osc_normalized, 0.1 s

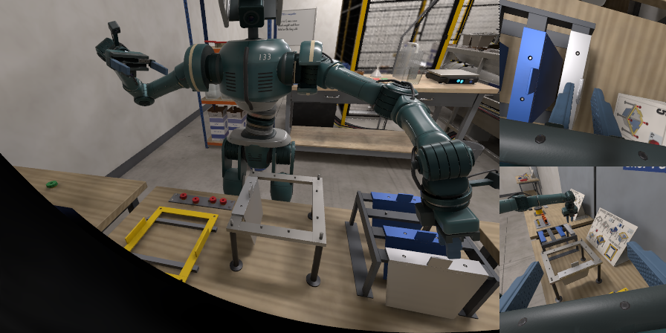R 344 -249 521, 39 89 -23, 92 -36 15, 110. L 563 528 220, 0 38 -93, 100 1 0, 24. Base. Camera 963 224 613, -83 -23 -52, -25 97 -4

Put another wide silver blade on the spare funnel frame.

[0.000, 0.000, 0.000, 0.000, 0.000, 0.000, -1.00, -0.003, 0.001, -0.057, 0.000, 0.000, 0.000, 0.57, 0.000, 0.000, 0.000]
